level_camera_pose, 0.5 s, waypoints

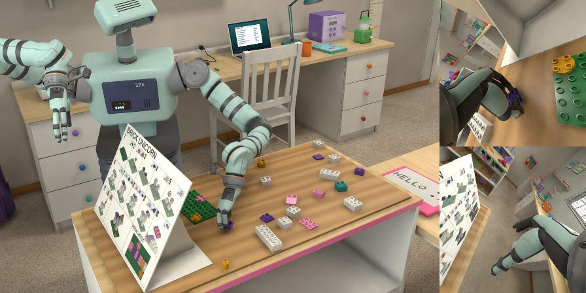R -425 465 1055, 0 100 -3, 15 -3 -99, 81, tips 13 -10 103, 18 89 104, 3 89 105. L -14 774 1035, -1 100 -2, 30 2 95, 9, tips 14 -23 91, 15 -54 91, 5 -36 59. Base. Camera 797, -2 45 89, 100 4 0
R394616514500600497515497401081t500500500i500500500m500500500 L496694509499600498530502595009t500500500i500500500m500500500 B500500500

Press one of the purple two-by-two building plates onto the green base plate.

L496689509499600498531502595007t500499499i500503499m500499497
